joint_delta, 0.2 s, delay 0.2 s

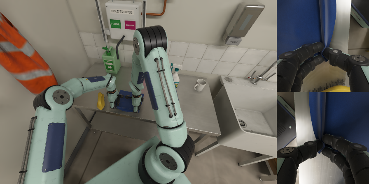R joints -15 39 -32 126 -5 18 30, 466 -301 24, 0 0 -100, 72 -70 0, 0, tips 0 -11 177, 15 8 178, -15 8 178. L joints -24 74 17 70 -59 66 -3, 593 -169 25, 0 0 -100, -71 70 0, 0, tips 0 12 177, 15 -8 179, -15 -8 178. Torso joints 534. Camera 35 -41 817, 55 -35 -76, -54 -84 0

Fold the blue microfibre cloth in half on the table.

R506487507512503491497500t500522489i500484492m500484492 L494492494514497497516500t500478489i500516492m500516493
